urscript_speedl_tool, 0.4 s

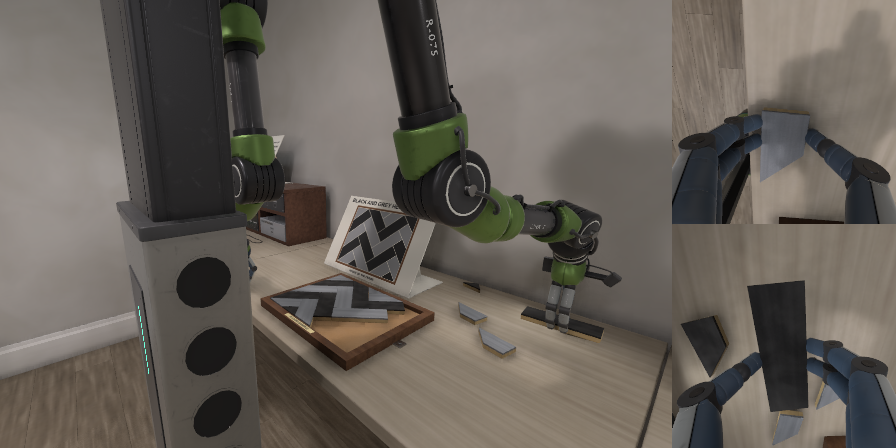R 491 359 637, -2 100 -2, -71 -3 -70, 43, tips 0 -30 145, 12 30 147, -12 30 147. L -328 415 984, -3 100 -2, 79 3 61, 43, tips 0 30 145, 12 -30 146, -12 -30 147. Base. Camera 1235, 0 21 98, 100 1 0

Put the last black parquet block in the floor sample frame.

speedl(in_tool([-0.057, 0.038, -0.012, 0.01, 0.04, -0.55]), a=5) # right
rq_move(198) # right
set_thumb([0.000, 0.000, 0.000]) # right
set_index([0.000, 0.000, 0.000]) # right
set_middle([0.000, 0.000, 0.000]) # right
speedl(in_tool([0.000, 0.000, 0.000, 0.00, 0.00, 0.00]), a=5) # left
rq_move(198) # left
set_thumb([0.000, 0.000, 0.000]) # left
set_index([0.000, 0.000, 0.000]) # left
set_middle([0.000, 0.000, 0.000]) # left
set_base([0.000, 0.000, 0.000])
